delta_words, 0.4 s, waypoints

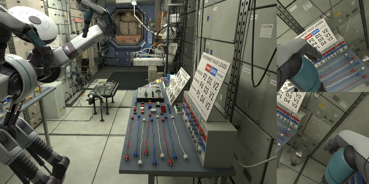R -311 96 504, 0 100 0, 100 0 -5, 119, tips 21 -14 152, 30 130 154, 6 130 155. L -196 27 985, 0 100 0, -100 0 5, 119, tips 21 14 152, 30 -130 154, 6 -129 154. Base. Camera 653, 0 32 95, 100 1 0

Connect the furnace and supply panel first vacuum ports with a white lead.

R right 0 tipaway 0 L right 0 tipaway 0 close 34i492500499m502575440 B500500500
